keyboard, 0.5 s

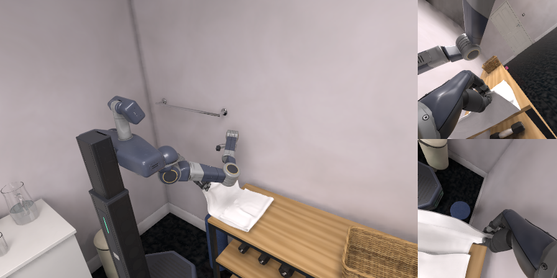R 65 857 1370, 25 92 -29, -52 38 77, 0, tips 12 38 124, 21 51 126, 4 53 125, -12 54 121, -28 49 109. L -94 857 1176, 43 83 -35, -64 56 53, 0, tips 15 -45 122, 19 -59 126, 3 -55 124, -13 -51 122, -27 -53 109. Camera 999, -4 42 91, 100 8 0

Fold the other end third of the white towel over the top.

R> d46 r11 s37 i6 e4 j4 L> d45 r11 s39 i2 j2
